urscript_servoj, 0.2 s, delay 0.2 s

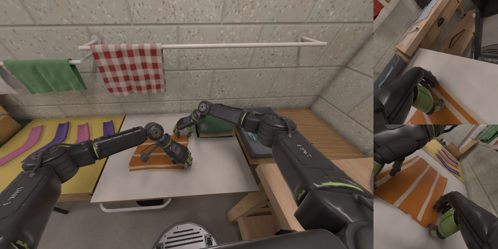R joints 74 23 -91 59 117 -51 -62, 570 -57 24, 1 5 -100, 14 99 5, 40, tips 15 19 124, 21 74 125, 4 74 125, -13 75 121, -27 77 109. L joints 67 24 -87 90 100 -61 -66, 397 -17 21, 6 -3 -100, 51 86 1, 39, tips 15 -20 124, 21 -74 125, 4 -74 125, -13 -75 121, -27 -76 109. Torso joints 435. Base. Head -8 45. Camera 105 -12 587, 70 -10 -71, -14 -99 0
servoj([1.2856, 0.4069, -1.5874, 1.0268, 2.0355, -0.8942, -1.0860]) # right
rq_move(149) # right
set_thumb([0.015, 0.019, 0.124]) # right
set_index([0.021, 0.074, 0.125]) # right
set_middle([0.004, 0.074, 0.125]) # right
set_ring([-0.013, 0.075, 0.121]) # right
set_little([-0.027, 0.077, 0.109]) # right
servoj([1.1751, 0.4189, -1.5248, 1.5698, 1.7484, -1.0644, -1.1434]) # left
rq_move(150) # left
set_thumb([0.015, -0.020, 0.124]) # left
set_index([0.021, -0.074, 0.125]) # left
set_middle([0.004, -0.074, 0.125]) # left
set_ring([-0.013, -0.075, 0.121]) # left
set_little([-0.027, -0.076, 0.109]) # left
set_torso([0.435])
set_base([0.000, 0.000, 0.0000])
set_head([-0.1393, 0.7853])

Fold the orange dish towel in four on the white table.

servoj([1.2794, 0.4035, -1.5855, 1.0202, 2.0340, -0.8918, -1.0917]) # right
rq_move(148) # right
set_thumb([0.015, 0.020, 0.124]) # right
set_middle([0.004, 0.075, 0.125]) # right
set_ring([-0.013, 0.074, 0.121]) # right
servoj([1.1712, 0.4155, -1.5247, 1.5621, 1.7467, -1.0632, -1.1490]) # left
set_head([-0.1422, 0.7862])
